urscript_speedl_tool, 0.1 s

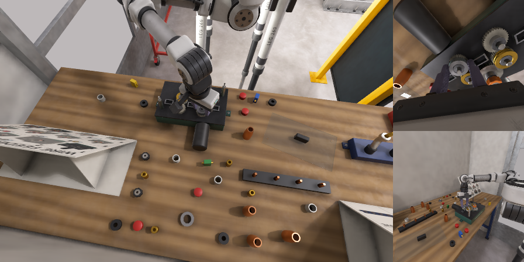R 18 533 350, 10 99 14, -83 1 56, 38. Base. Camera 609, 0 90 44, 100 0 0

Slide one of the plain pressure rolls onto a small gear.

speedl(in_tool([0.000, 0.000, 0.000, 0.00, 0.00, 0.00]), a=5)
rq_move(132)
set_base([0.000, 0.000, 0.00])
